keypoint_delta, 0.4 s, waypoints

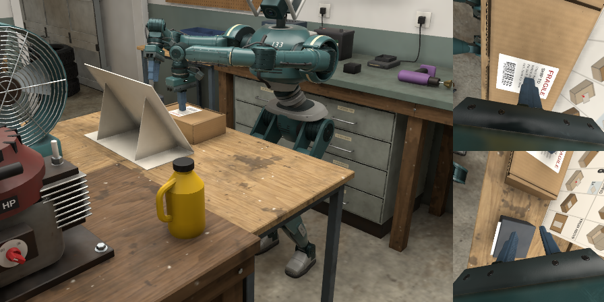R -300 475 1838, -7 92 -38, -19 -39 -90, 45. L -172 546 1671, 0 100 0, -70 0 -72, 0. Base. Camera 637, 0 40 92, 100 1 0

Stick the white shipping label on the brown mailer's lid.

R500500500498500500499500500 L503503502498500498504500504 B500500500
